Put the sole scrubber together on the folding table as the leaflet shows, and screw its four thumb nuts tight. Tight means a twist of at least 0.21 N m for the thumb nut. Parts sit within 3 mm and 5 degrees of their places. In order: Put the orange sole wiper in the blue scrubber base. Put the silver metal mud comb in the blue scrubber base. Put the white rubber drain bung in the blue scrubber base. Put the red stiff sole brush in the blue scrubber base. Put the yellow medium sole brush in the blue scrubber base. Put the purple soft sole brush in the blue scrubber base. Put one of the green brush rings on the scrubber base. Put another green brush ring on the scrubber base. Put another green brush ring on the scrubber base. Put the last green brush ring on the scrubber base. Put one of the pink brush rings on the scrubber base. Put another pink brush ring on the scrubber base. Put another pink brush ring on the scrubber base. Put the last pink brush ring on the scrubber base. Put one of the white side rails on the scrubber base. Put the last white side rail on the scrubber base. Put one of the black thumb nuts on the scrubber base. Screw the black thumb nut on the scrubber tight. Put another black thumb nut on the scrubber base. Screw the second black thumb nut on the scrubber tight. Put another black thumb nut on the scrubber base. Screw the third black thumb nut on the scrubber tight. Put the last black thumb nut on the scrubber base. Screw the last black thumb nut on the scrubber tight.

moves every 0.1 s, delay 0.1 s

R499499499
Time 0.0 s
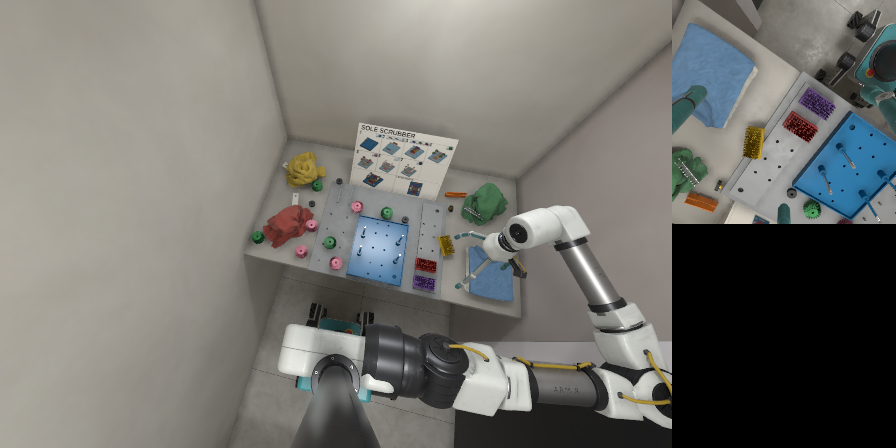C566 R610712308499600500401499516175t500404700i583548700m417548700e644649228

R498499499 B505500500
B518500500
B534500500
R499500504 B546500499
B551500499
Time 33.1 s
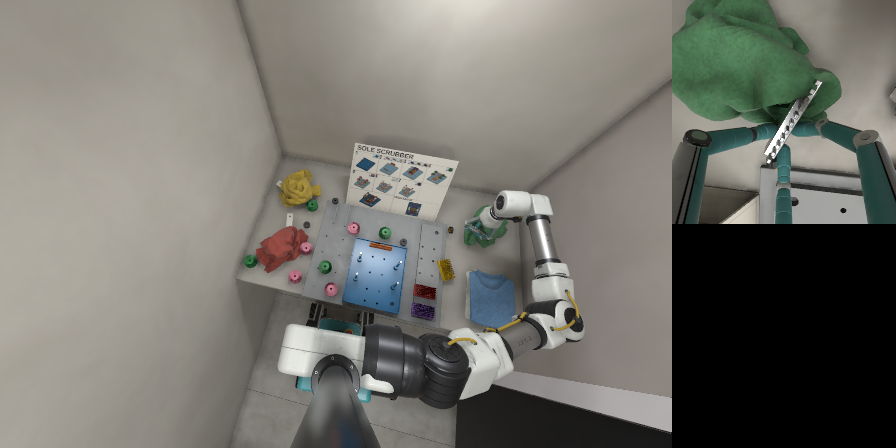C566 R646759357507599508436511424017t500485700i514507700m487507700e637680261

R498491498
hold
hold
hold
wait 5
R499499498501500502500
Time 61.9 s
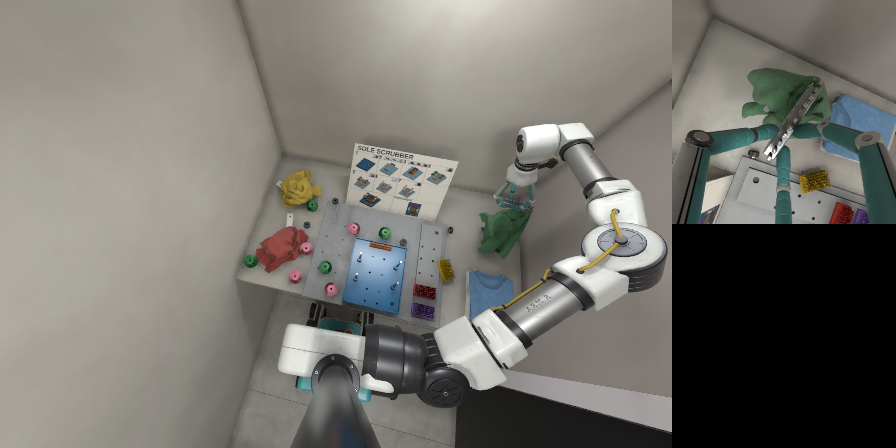C566 R654707363532593485464497407017t500487701i513509699m486507699e621613287

R505502525497504489500
R504500521497503490500
R503500517498503492500
R502500513498502493500
R502499509499501495500
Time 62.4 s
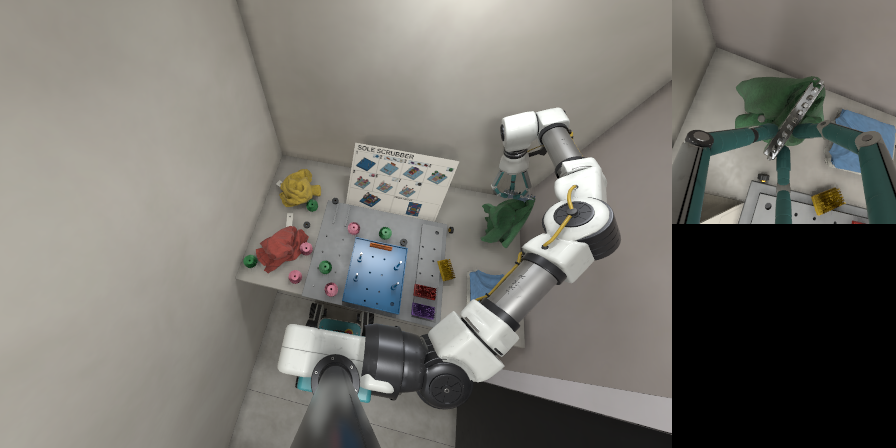C566 R657706371543588479459498409017t500487701i513509699m486507699e612616300

R501499505
R500498501500500498500
hold
hold
hold
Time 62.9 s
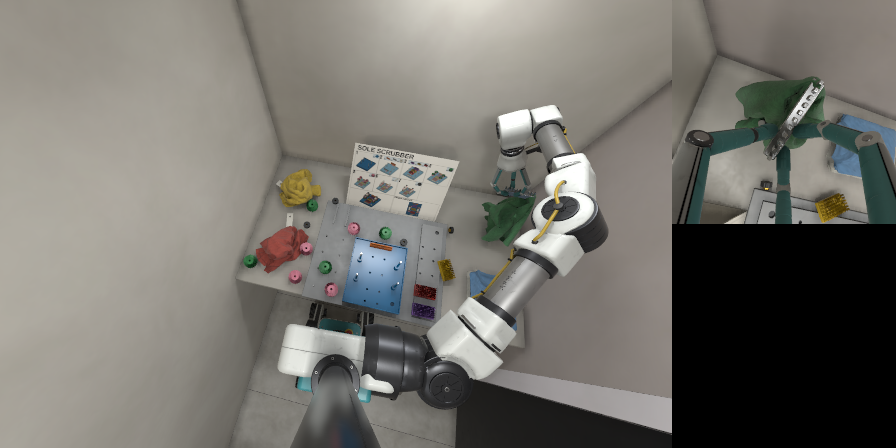C566 R658706372545586478459499409017t500487701i513509699m486507699e611617302

hold
R498498499
hold
hold
hold
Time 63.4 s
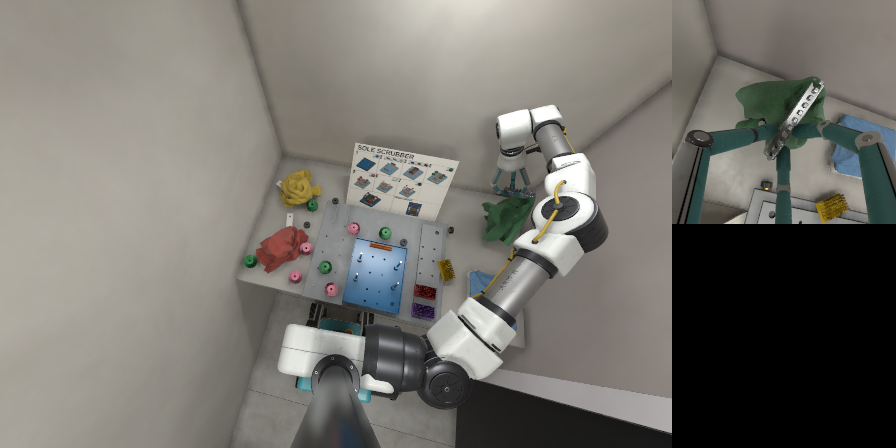C566 R658706372545586478459499409017t500487701i513509699m486507699e611617302

hold
hold
hold
R498499494500500502500
R497500488501499505500
R496502480503497508500
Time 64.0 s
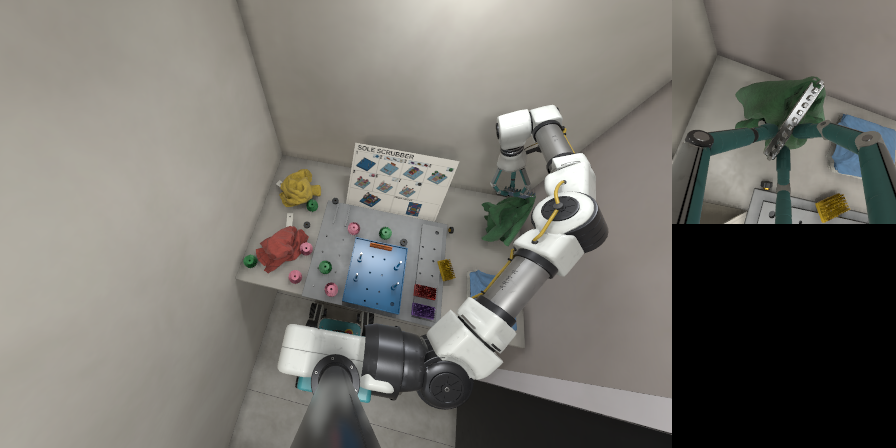C566 R658707372545587478459499409017t500487701i513509699m486507699e611617302

R494504475504496511500
R493505470505495513500
R492506467505494515500
R491507466505494516500
R491507465505494516500
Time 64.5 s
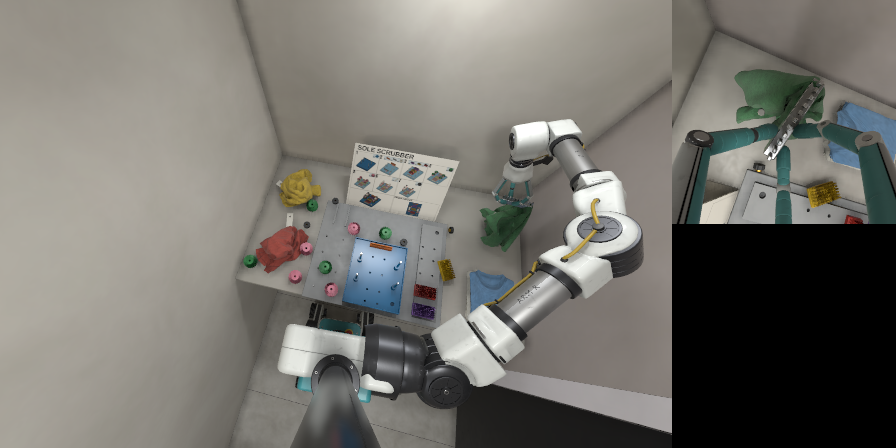C566 R655710362531594486465498406017t500487701i513509699m486507699e624614284

R492507466505494516500
R493507466505494516500
R492509466505494516500
R491512468505495516500
R491517473505496514500
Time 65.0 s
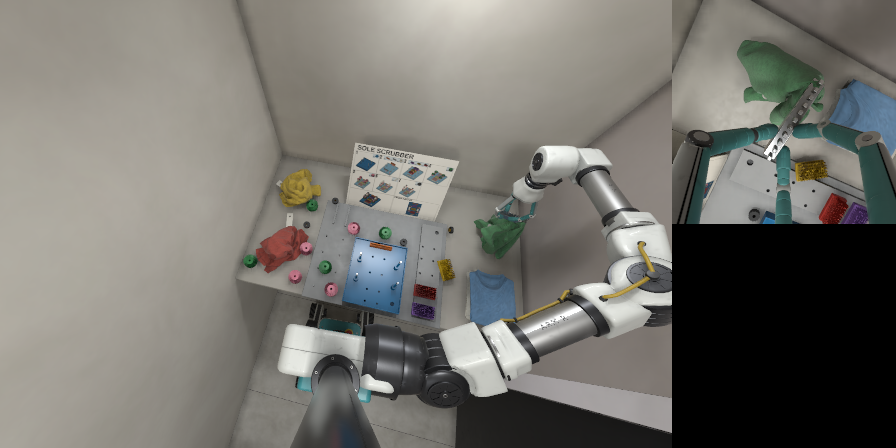C566 R651715350510599495474498403017t500487701i513509699m486507699e635620264

R491522479504497513500
R491527486503498511500e513528482
R491530490502499509500
R492531493502500508500
R493532494502500507500
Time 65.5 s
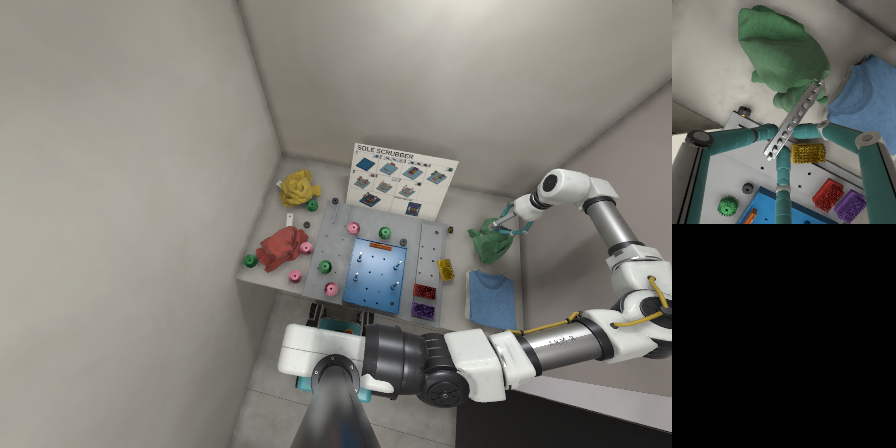C566 R646726344493600500478499403017t500487701i513509699m486507699e640631256

R494532494502500507500
R495533493502500507500
R495533493502500507500e501512502
R494532493502500506500
R493530494502500506500e499505507
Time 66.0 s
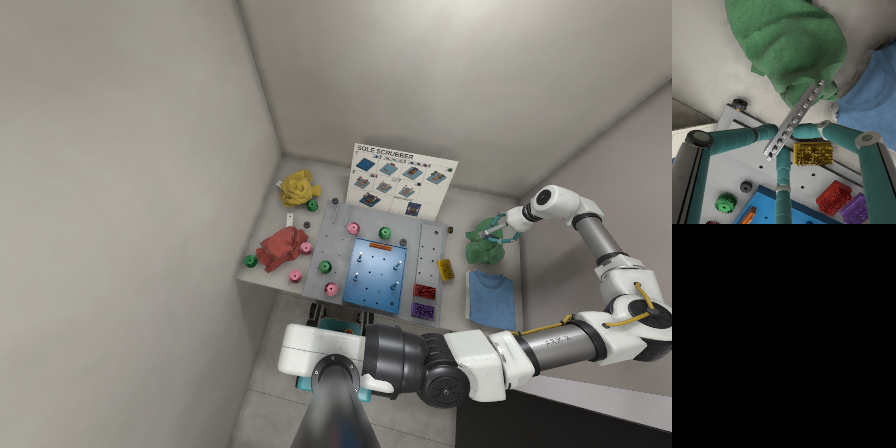C566 R643740342483599503478499402017t500487701i513509699m486507699e641636256

R493527495502500505500
R495523495502500505500e499503509
R496519495501500504500
R497514496501500503500
R496510497501500502500e499503506
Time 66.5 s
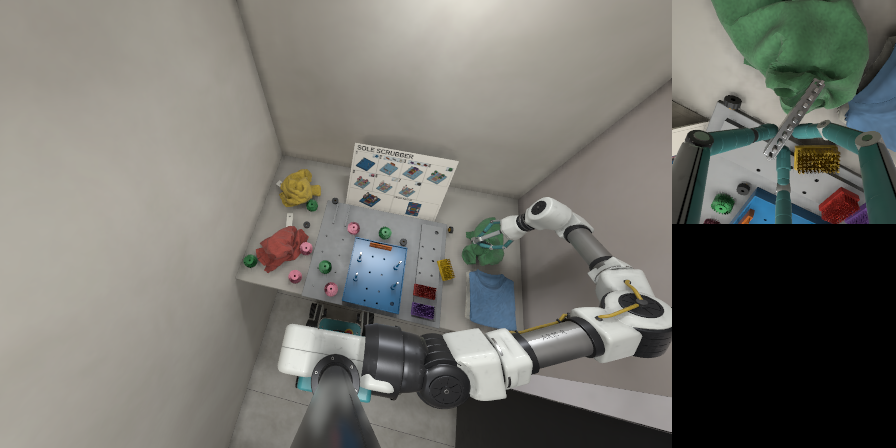C566 R641750340476597504478499402017t500487701i513509699m486507699e641637259

R497505498
hold
hold
hold
hold
R494500499
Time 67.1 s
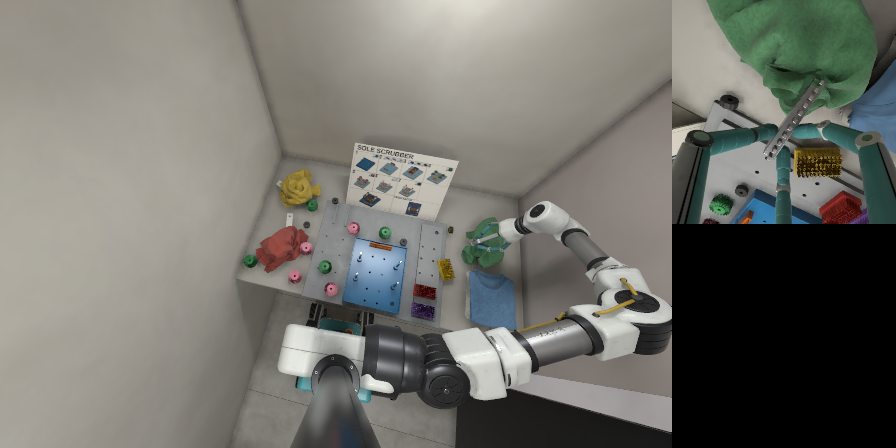C566 R641753340475597505478499402017t500487701i513509699m486507699e640636259

R490502500e498499507
R485504502
R481506503e496496513
R476508504
R473510504
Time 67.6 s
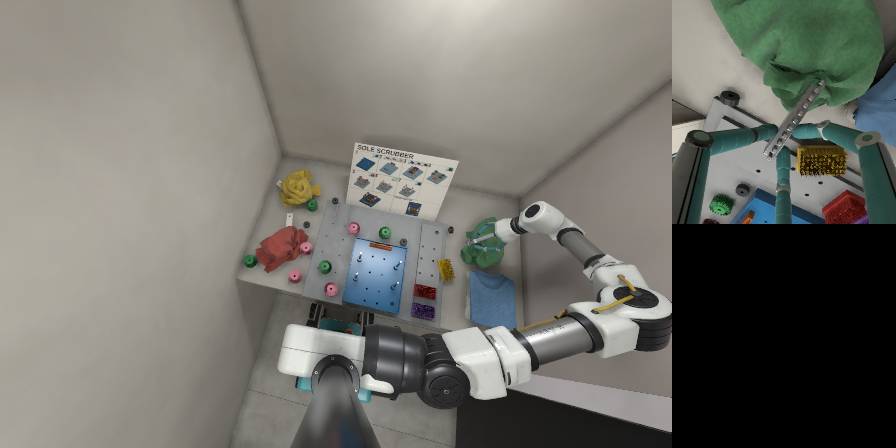C566 R637754341475597505478499402017t500487701i513509699m486507699e640634261

R471511505
R470510505
R470510505
R470510503500500499500
R470509502500500498500
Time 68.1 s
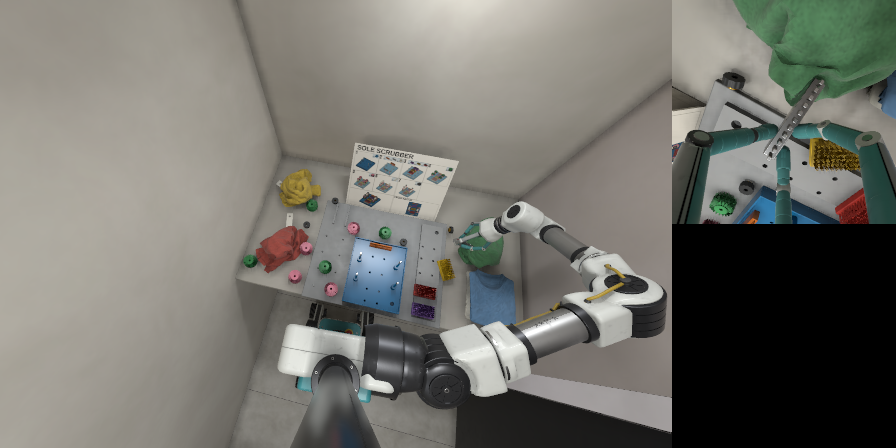C566 R626759343475597505478499402017t500487701i513509699m486507699e638633267

R469507502499500496500
R468506501499501495500
R467505500499500493500
R467504499499500492500
R466504498498500491500
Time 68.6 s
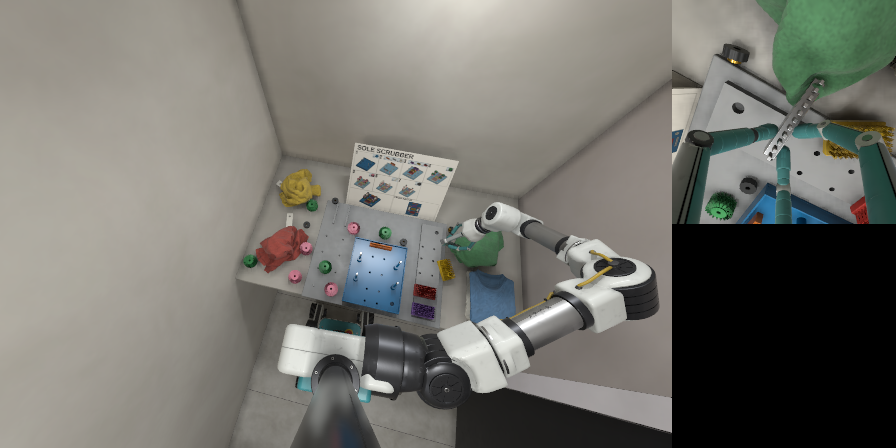C566 R613763344481598504478499402017t500487701i513509699m486507699e632628277

R466504498498500491500e479487532
R467505498498500491500
R469504498498500492500
R472503499498500493500
R475502498498500494500e479494525
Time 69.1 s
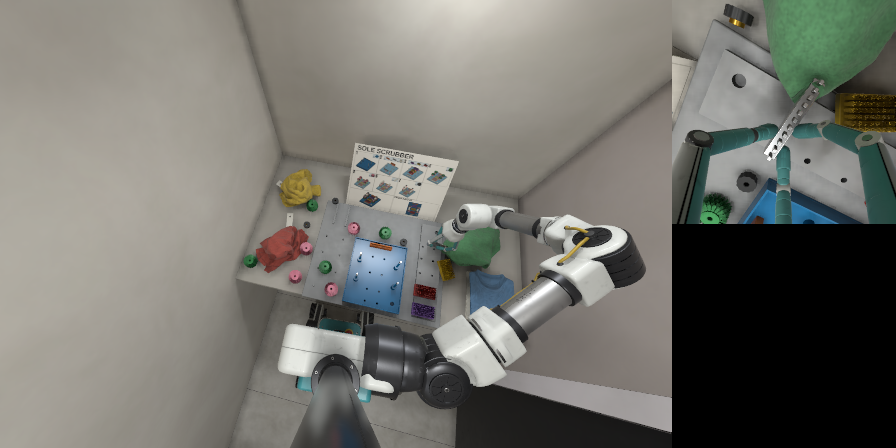C566 R602766343493600501478499403017t500487701i513509699m486507699e622621291

R480502499499500495500
R484501498499500496500e490501512
R488500499
hold
R496498499500500499500
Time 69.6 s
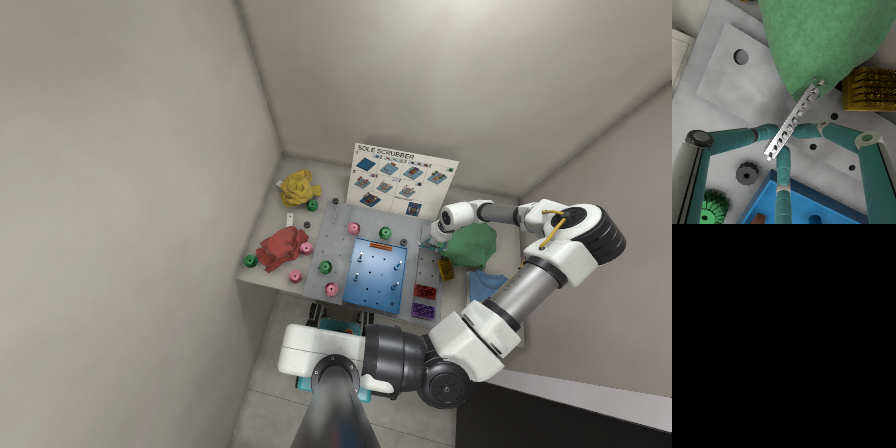C566 R596767343499600499478499403017t500487701i513509699m486507699e617619297

R498498499
hold
hold
hold
hold
hold
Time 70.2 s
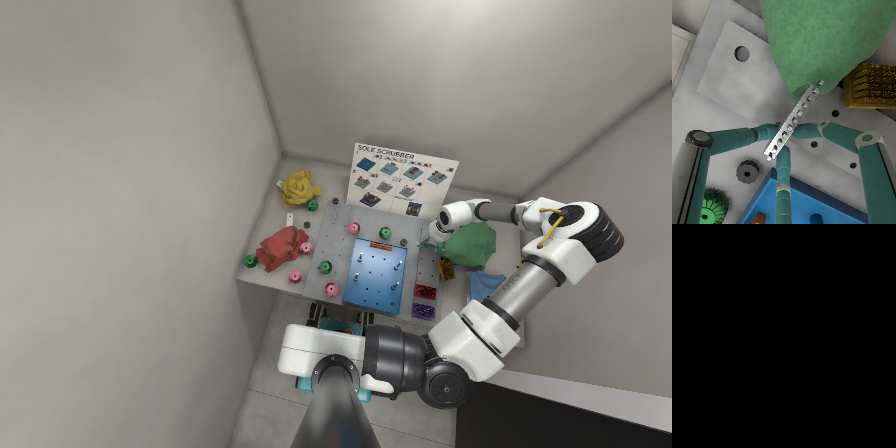C566 R596766343500600499478499403017t500487701i513509699m486507699e616619298

hold
R498499499500499498500e503504500
R498500500501499497500
R497501500502498495500e494501507
R496502500502498493500e489499511
R495502499502497491500e489501512
R495502500503497490500e491504511
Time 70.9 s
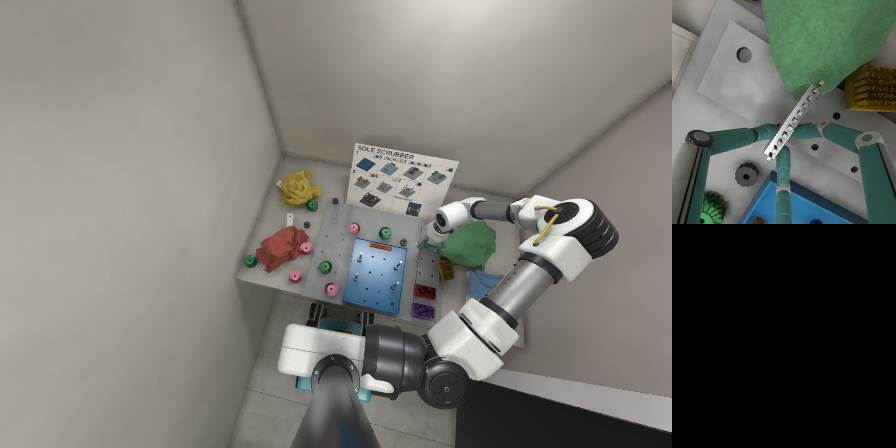C566 R595768343504600500479501402017t500487701i513509699m486507699e614619300

R495503500503497490500e495508509
R497503500503497491500e498510506
R497502500503497492500e500511505
R497501500502498493500e501510503
R497500500502498494500
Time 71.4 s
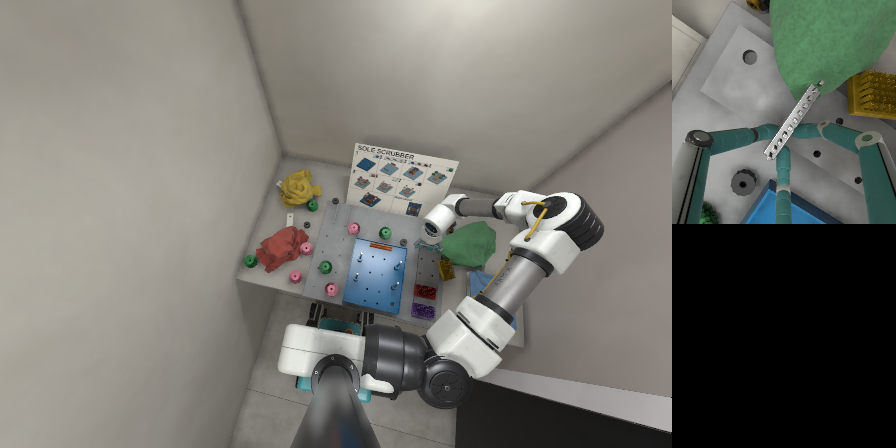C566 R595769344518598505485508401017t500487701i513509699m486507699e611621304

R498500500e501508502
hold
hold
R499499499500500499500
hold
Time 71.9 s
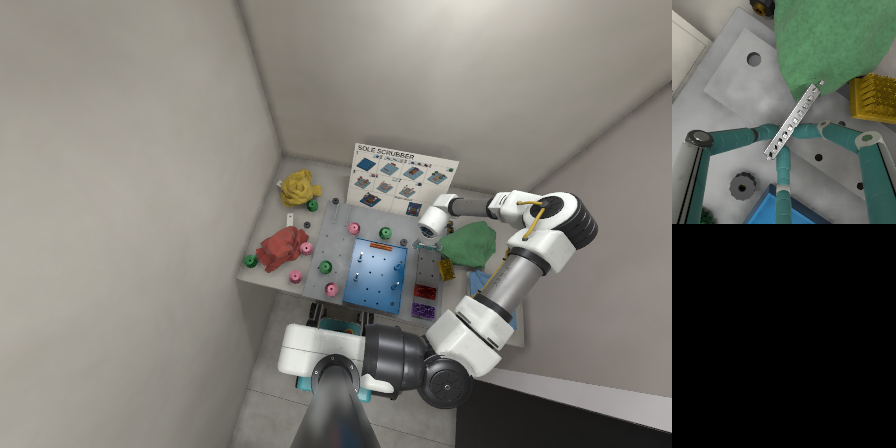C566 R595769344522597506486510401017t500487701i513509699m486507699e611622305

hold
hold
R499499498e507505495
R499500497
R499501497e513510492
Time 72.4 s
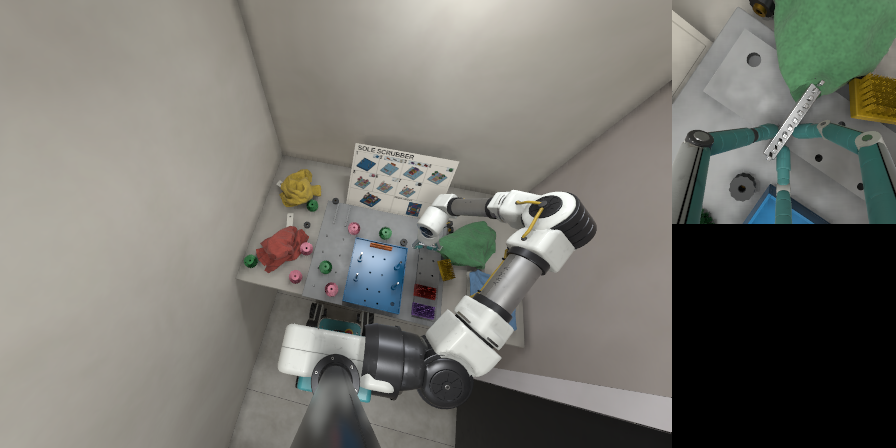C566 R595769344522597506486510401017t500487701i513509699m486507699e611623304

R499501498
R499502498
R499503499
R498504499
R499504499
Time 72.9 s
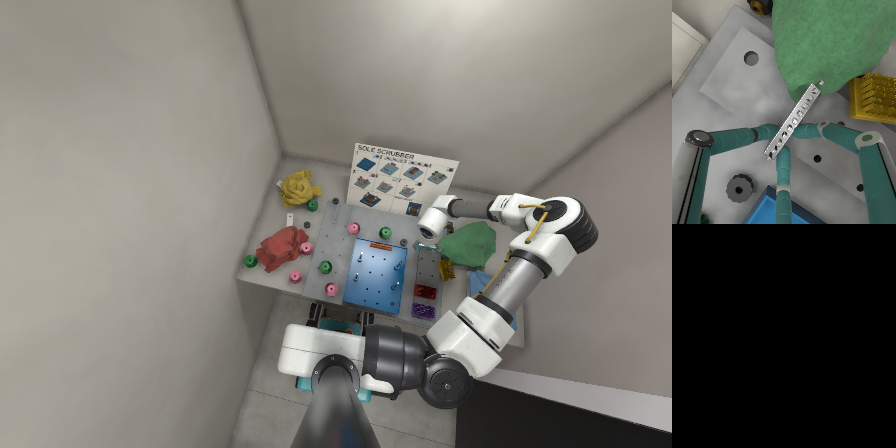C566 R595770344522597506486509401017t500487701i512509699m486507699e613625304

R499504499
Rt500503499i501498501m501500501
R500502499t500505498i503497502m502501502
R500501499t500508496i504495502m504501501
Rt500510496i505492502m504499501
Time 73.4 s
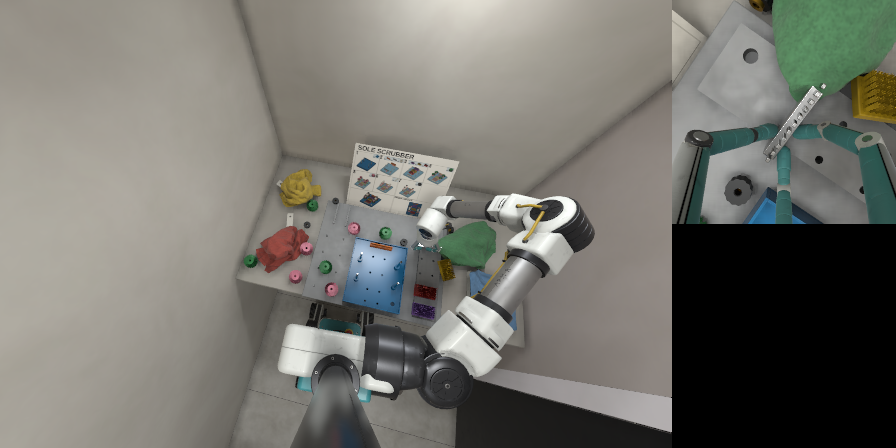C566 R595772344522597506486510401018t500487700i513510700m486509701e613626305

Rt500511496i505489501m504496499
Rt500512496i504487499m503494497
hold
hold
hold
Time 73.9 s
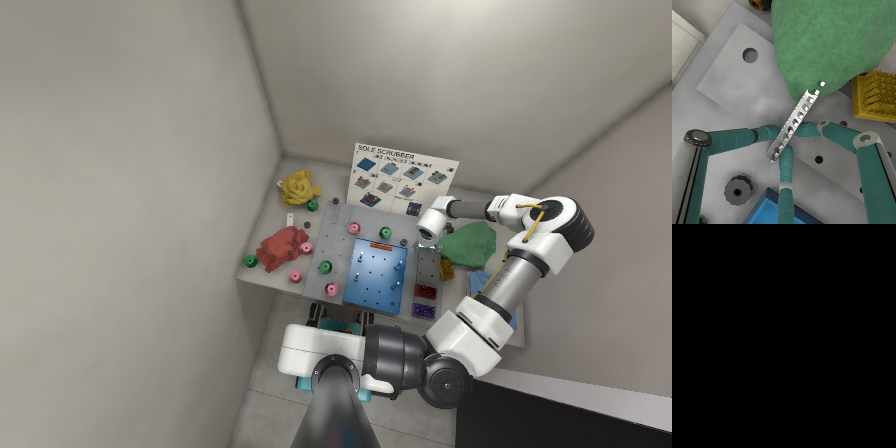C566 R596772344522597506486510401017t500488699i514510701m488510700e613626305

hold
hold
hold
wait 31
Rt500501500i499498499m499498500
Ri500499500m500499500
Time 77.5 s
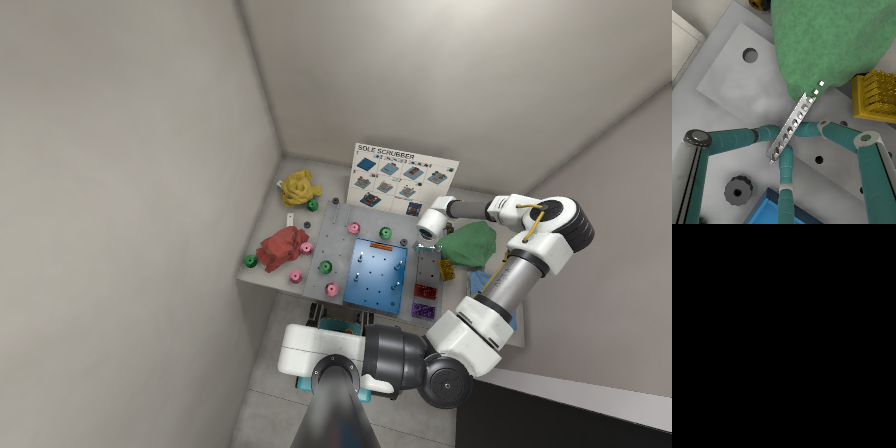C566 R596772344522597506486510401017t500488699i514510701m488510700e613626305

R500499499t500499500i501500500m500501500
Ri502500501m499501500
Rt500499499i503500500
Rt500498500i504501500m497501500
Rt500494500i507502500m495502500
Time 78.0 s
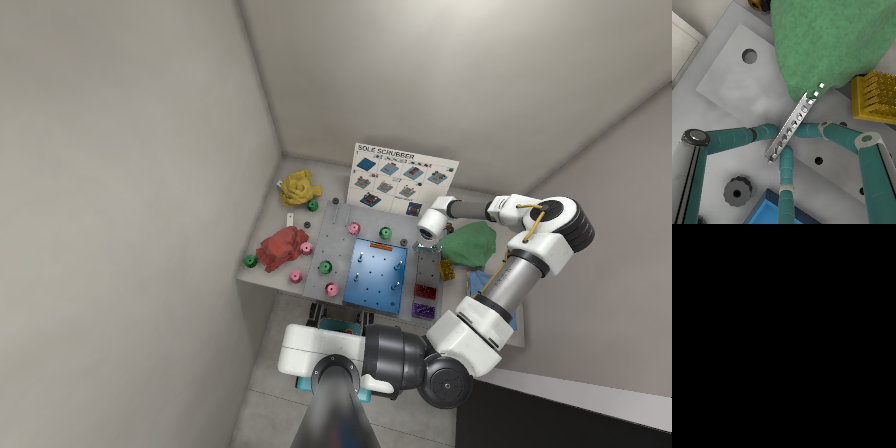C566 R596772344522597506486510401020t500485699i514511701m487511700e613626304

Rt500491500i509503499m493502500
Ri505501499
Rt500496500i501500499m497500500
hold
Ri499499500
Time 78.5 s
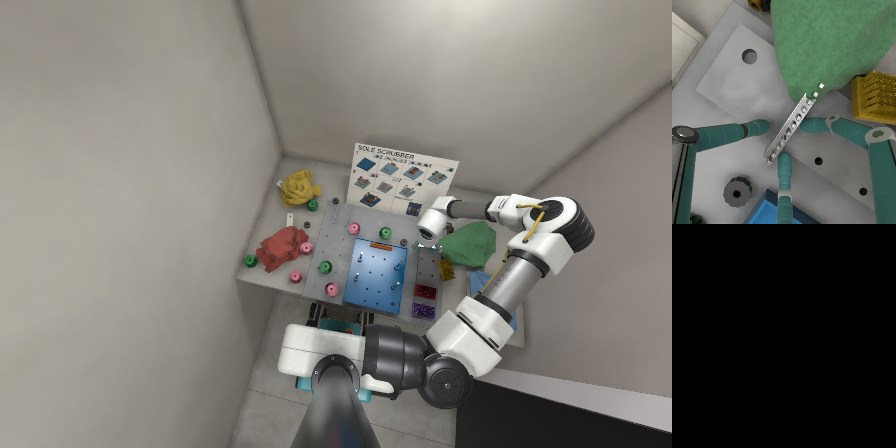C566 R596772344522597506486510401036t500476699i522513700m479513700e613626304

Ri499499500
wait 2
R498493499
R497487498e508497492
R495479498e513495486
R494474497500500501500
R497468497500501502500
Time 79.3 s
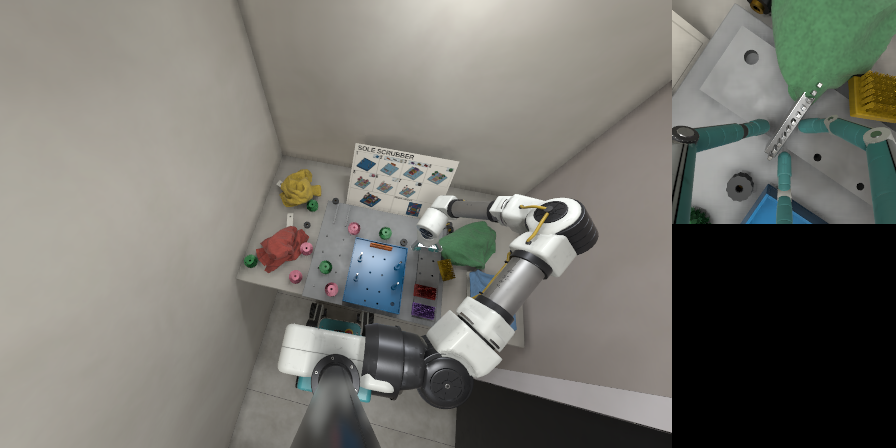C566 R595769344522597506486510401036t500476699i521512699m479513700e615625301

R502464497499501505500
R508463496497502508500
R513464496496502510500
R515468496496502511500e529499456
R514471497497502511500
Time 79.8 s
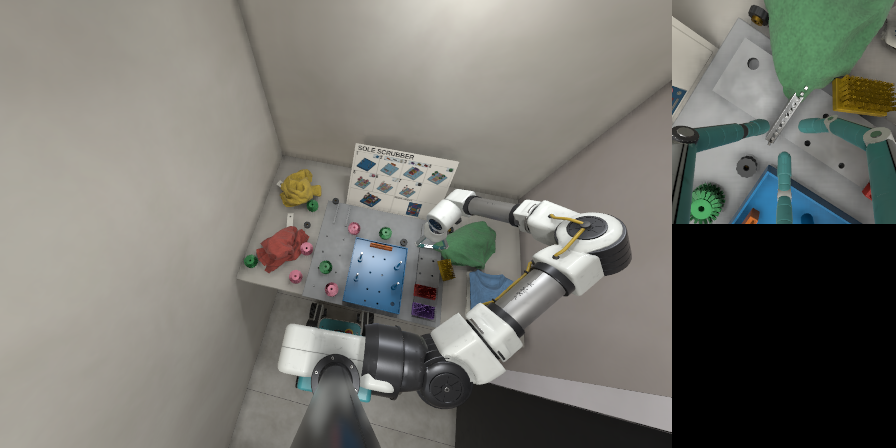C566 R597755342514599503484506402036t500476699i521512699m479513700e625620287

R512475497497502509500
R510478498498502508500
R508483498498501506500
R505487499498501505500
R503491499
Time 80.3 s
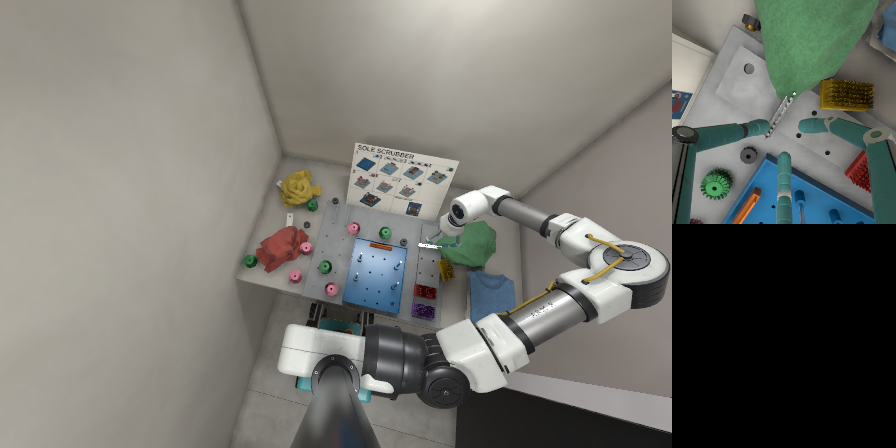C566 R601746341502600500481500402036t500476699i521512699m479513700e631620276

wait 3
R498499499
hold
R499499499
R502497499501500499500
R507495499501501499500
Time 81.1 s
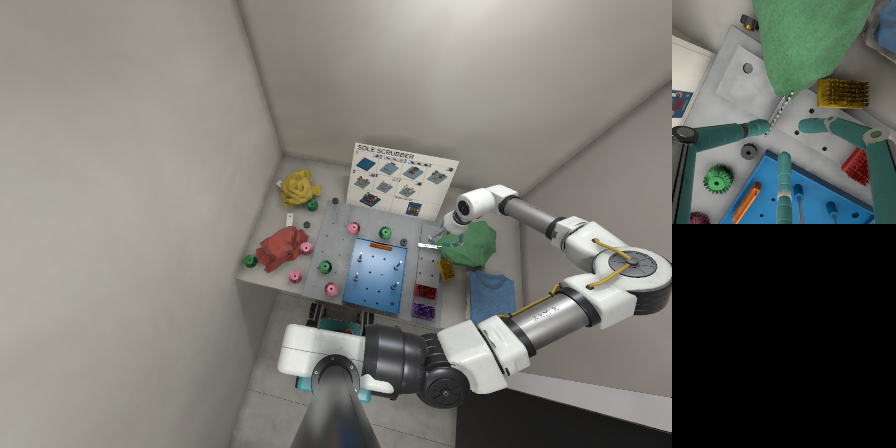C566 R601744341500600499481499402036t500476699i521512699m479513700e631620275

R514492498501502498500
R522490497501502497500
R529487496502503496500
R536485494502504496500
R541482492502505495500e509497473
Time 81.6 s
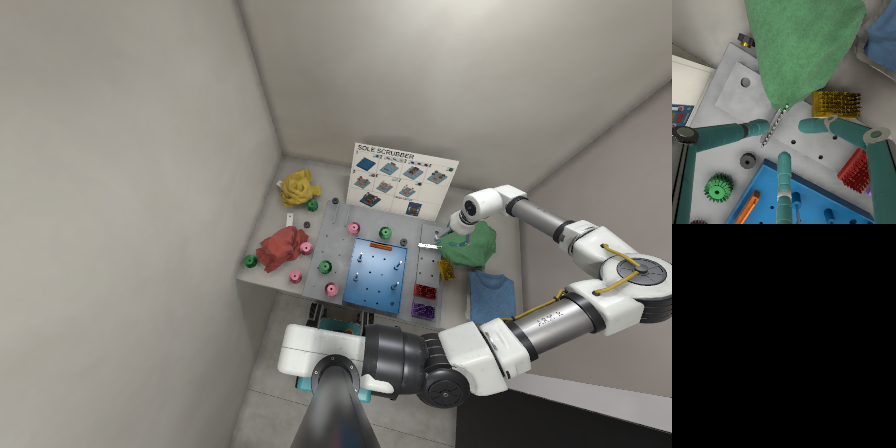C566 R609741341503600501478501402036t500476699i521512699m479513700e634620269

R546481490502505495500
R549479487502506494500
R551480484502506495500
R552481481502507495500e510505461
R552483478502507496500
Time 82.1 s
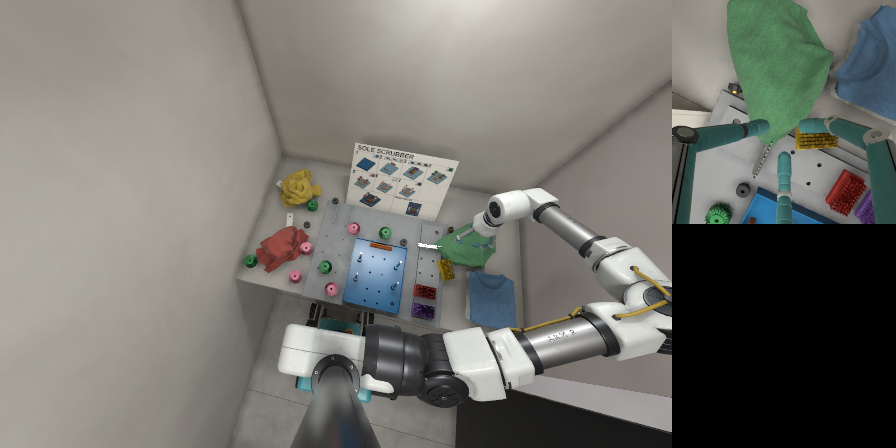C566 R627735337509600503471506404036t500476699i521512699m479513700e637619258

R550485475501507496500
R546489473501507497500
R542493472500507498500
R536498473500507500500
R531503475500506501500e508531469
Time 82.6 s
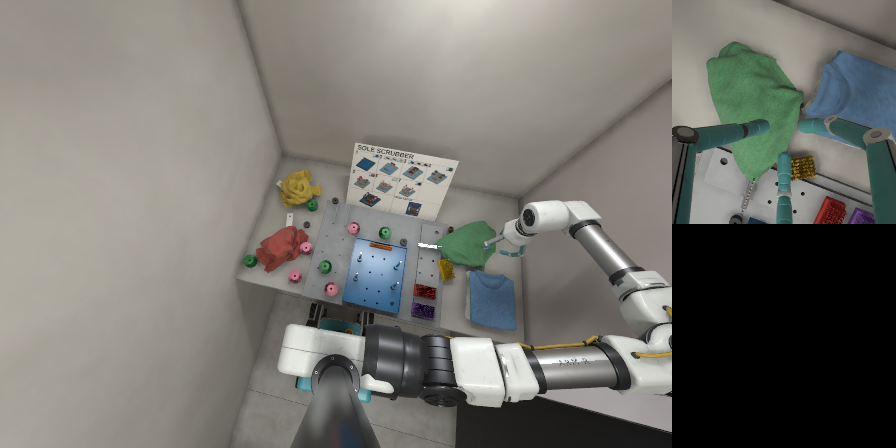C566 R649729327513599505462509408036t500476699i521512699m479513700e641626238

R524508477499504502500e507536473
R517512480499503502500e507541477
R511515485499501503500e505543483
R504517491499500504500e504544489
R498519496499498504500
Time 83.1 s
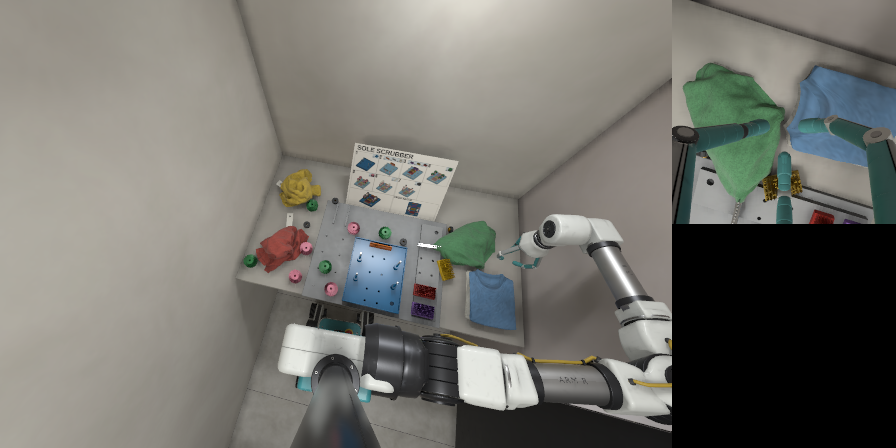C566 R657734319510599504457508410036t500476699i521512699m479513700e643638230

R493519502498497504500
R489518507498496504500e501546507
R485517512499495504500
R482514517499494504500e499537517
R479512520499493503500
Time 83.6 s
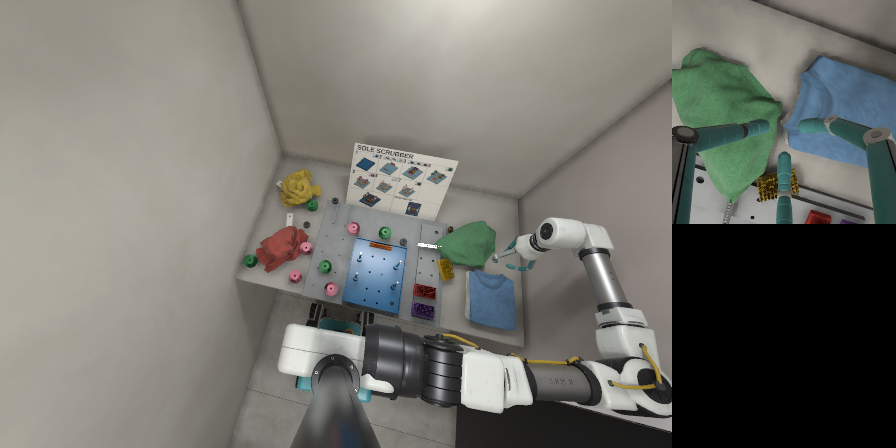C566 R654743321503600502461503408036t500476699i521512699m479513700e644659232

R479509523499493502500e498529524
R479505523499492501500
R479503523499492501500e497519525
R480501522499492501500
R482499521499493500500e497512524
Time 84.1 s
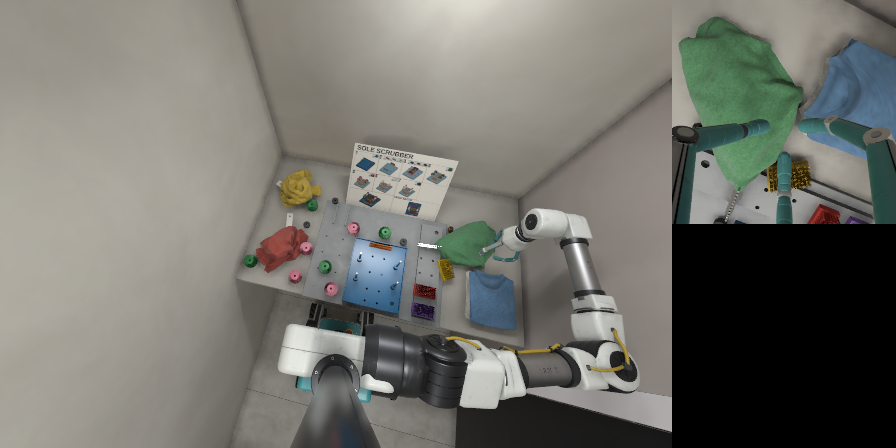C566 R647746329500600501470501405036t500476699i521512699m479513700e643667239

R484498519499494500500
R486497517500494499500
R488496514500495500500e497505516
R490496511500496499500
R493496508
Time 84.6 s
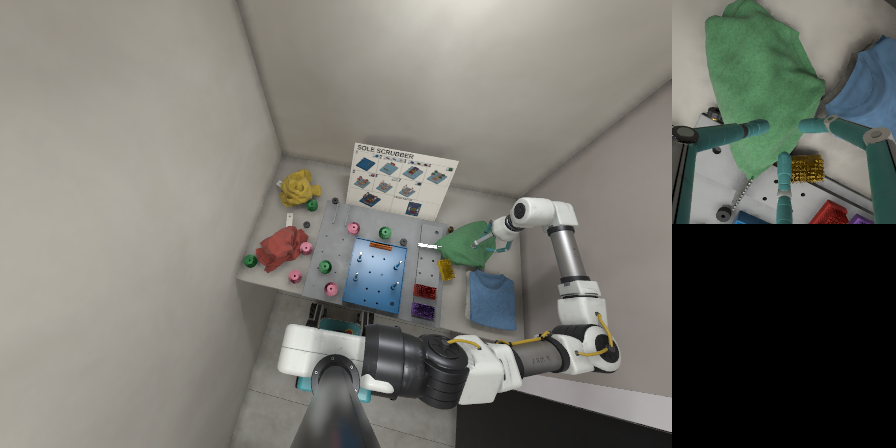C566 R641745337500600499479499402036t500476699i521512699m479513700e642671248

hold
R497498501
hold
hold
R499504499t500495500i504502500m495502500
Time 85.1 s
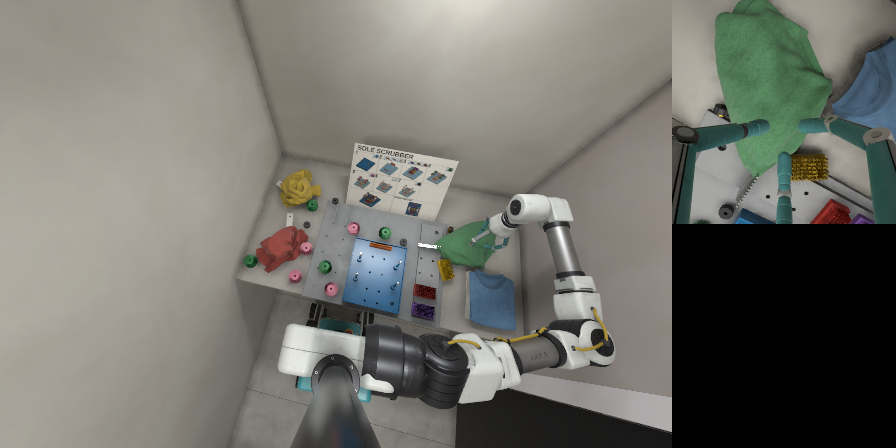C566 R640745339500600499480499402036t500476699i521512699m479513700e641672250

R500510499t500489500i509505500m490505500
R500518499t500488500i510506500m489506500
R500524499
R500530499
R501534498
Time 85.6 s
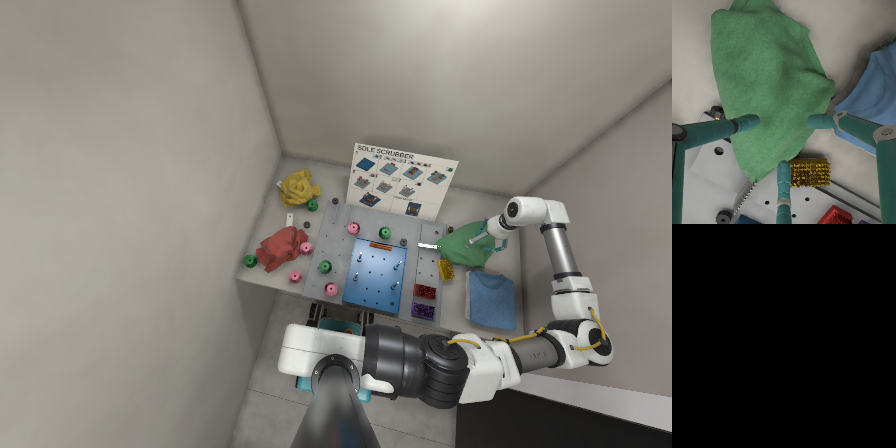C566 R640750339500600499480499402059t500463699i531518700m469518700e641673250

R501537498
R501538498
R501536498
R500534499
R500529500
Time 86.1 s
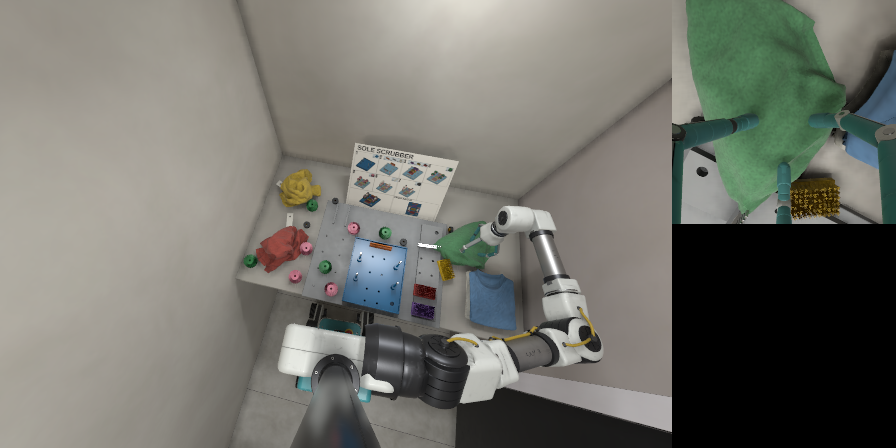C566 R641767338500600499480499402061t500463699i532518700m468519700e639679251

R500526499
R500521498
R500517498
R500513498
R499509498
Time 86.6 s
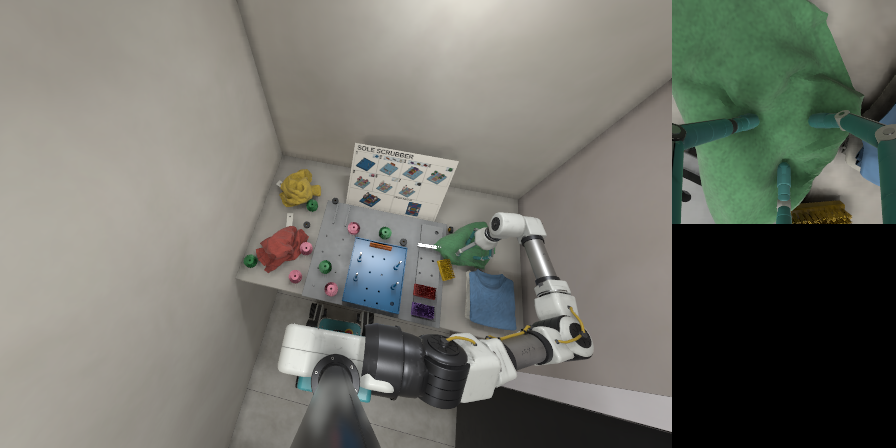C566 R642776338500600499480499402061t500463699i532518700m467519700e638682251

R499506499
hold
Rm501499499
Rt500498501
Ri501500500
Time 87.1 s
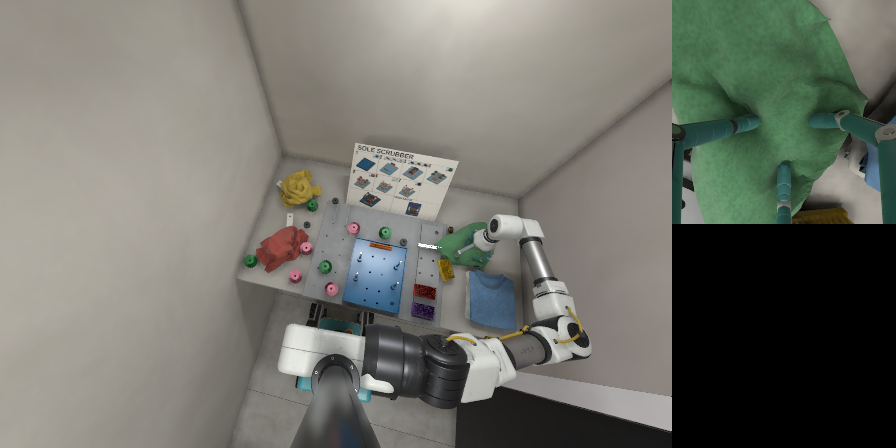C566 R642778339500600500480500402060t500464699i531518699m468519699e638683252

hold
hold
hold
Rt500497501
hold
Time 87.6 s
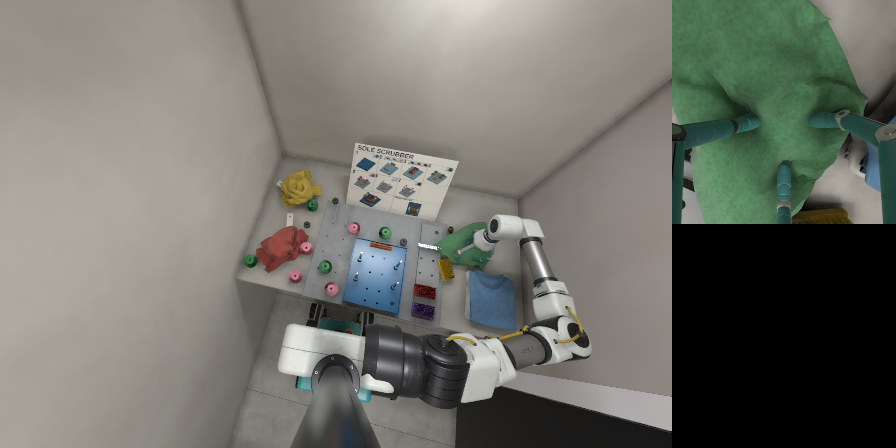C566 R642778339500600500480500402060t500464699i532518699m468518699e638683252

Rm500500501
Ri501501500
Rt500497501
hold
hold
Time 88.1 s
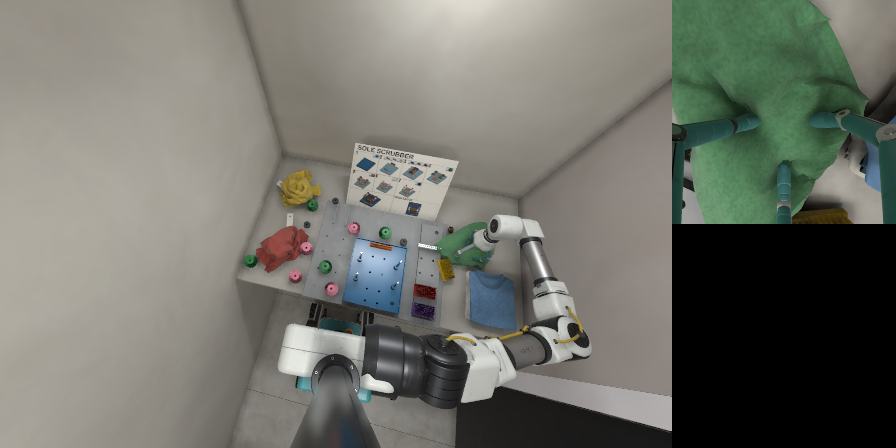C566 R642778339500600500480500402061t500463700i532519699m468519700e639683251

hold
hold
Ri499500500
hold
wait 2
Rt500497500m500499499
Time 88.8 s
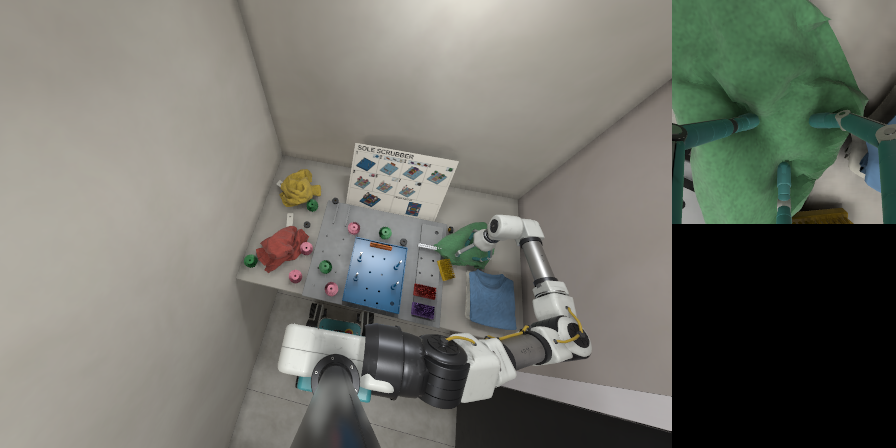C566 R642778339500600500480500402061t500463700i532519699m468519700e639683251

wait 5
Ri501500501m500500501
Rt500498501
Ri501500500m501500501
hold
hold
Rt500500501i499499500m502499500
Rt500505500i496498500m505497500
Rt500505500
